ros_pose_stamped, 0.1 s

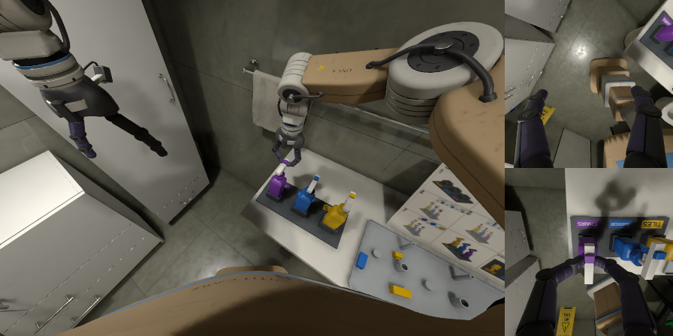R 472 -132 221, 0 -3 -100, -61 -79 3, 10, tips 0 -13 145, 0 14 146. L 343 258 426, 0 0 -100, 0 -100 0, 126, tips 0 75 146, 0 -74 147. Base. Camera 92 -1 687, 61 -2 -79, -3 -100 0
right_pose: {position: {x: 0.4725, y: -0.1322, z: 0.2207}, orientation: {x: 0.947, y: -0.322, z: 0.004, w: 0.016}}
right_gripper: {position: 0.0099}
right_thumb: {thumb_x: 0.0000, thumb_y: -0.0126, thumb_z: 0.1454}
right_index: {index_x: 0.0000, index_y: 0.0138, index_z: 0.1463}
left_pose: {position: {x: 0.3426, y: 0.2579, z: 0.4257}, orientation: {x: -1.000, y: 0.000, z: 0.001, w: 0.000}}
left_gripper: {position: 0.1261}
left_thumb: {thumb_x: 0.0000, thumb_y: 0.0746, thumb_z: 0.1460}
left_index: {index_x: 0.0000, index_y: -0.0741, index_z: 0.1465}
base: {forward: 0.0000, left: 0.0000, turn_left: 0.000}

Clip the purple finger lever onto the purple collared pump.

right_pose: {position: {x: 0.4724, y: -0.1319, z: 0.2184}, orientation: {x: 0.947, y: -0.322, z: 0.004, w: 0.016}}
right_gripper: {position: 0.0000}
right_thumb: {thumb_x: 0.0000, thumb_y: 0.0054, thumb_z: 0.1364}
right_index: {index_x: 0.0000, index_y: -0.0132, index_z: 0.1333}
left_pose: {position: {x: 0.3425, y: 0.2578, z: 0.4257}, orientation: {x: -1.000, y: 0.000, z: 0.001, w: 0.000}}
